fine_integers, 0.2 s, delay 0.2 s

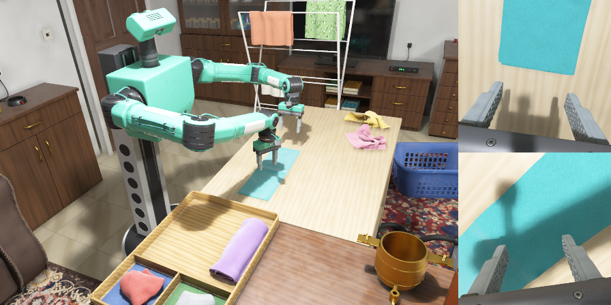R 557 44 845, 0 -1 -100, -52 -85 1, 65. L 557 318 884, -1 -13 -99, -100 -1 1, 74. Base. Camera 1064 -1143 1668, -43 75 -51, 88 47 -7
55672,4355,84545,30176,-8441,21,6457,55682,31824,88395,21586,-21441,1260,7425,0,0,0

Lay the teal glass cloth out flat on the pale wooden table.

55476,8080,83028,31048,-4025,31,5757,55891,32801,89604,21483,-21353,1567,7125,3,0,-4
